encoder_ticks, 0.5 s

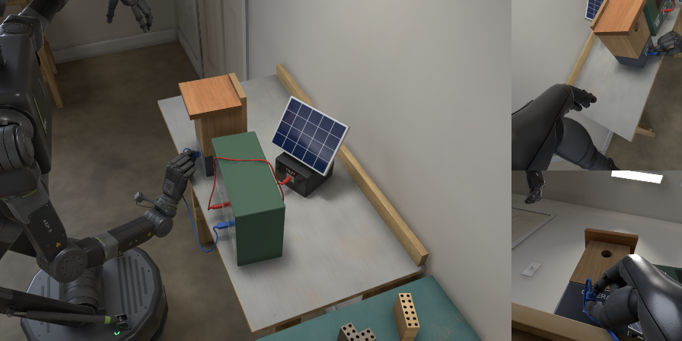R joints 5 14 -35 78 10 60 6, 437 -25 44, 80 59 10, -7 -7 99, 0, tips 16 37 124, 18 57 125, 7 45 63, -11 43 56, -22 42 51. L joints 82 75 -35 126 101 -99 21, 328 294 330, -6 8 -99, -86 51 9, 96, tips 15 12 123, 21 -106 124, 4 -106 125, -13 -107 122, -28 -104 102. Torso joints 289. Base. Camera 326 -1099 1049, 20 68 -71, 96 -28 0
2109,2203,1649,2934,2159,2733,2117,0,16,37,124,18,57,125,7,45,63,-11,43,56,-22,42,51,2981,2898,1646,3477,3201,925,2285,96,15,12,123,21,-106,124,4,-106,125,-13,-107,122,-28,-104,102,289,0,0,2048

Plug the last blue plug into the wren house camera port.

2132,2209,1636,2902,2166,2764,2165,0,17,51,119,19,43,120,7,44,63,-11,43,56,-21,42,51,2982,2897,1645,3476,3200,925,2285,96,15,12,123,21,-106,124,4,-106,125,-13,-107,122,-28,-104,102,289,0,0,2048
